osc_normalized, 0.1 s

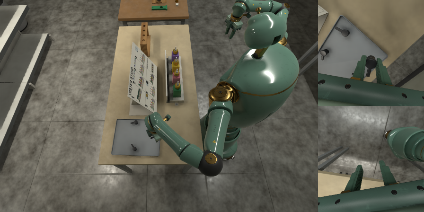R 361 -314 223, 0 0 -100, -94 35 0, 40. L 217 537 143, 0 0 -100, -95 31 0, 23. Base. Camera -18 704 1071, 34 -30 -89, -70 -71 -3

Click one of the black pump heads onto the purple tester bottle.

[0.000, 0.000, 0.000, 0.000, 0.000, 0.000, 0.28, 0.038, -0.054, 0.039, 0.005, -0.005, 0.100, 0.70, 0.000, 0.000, 0.000]
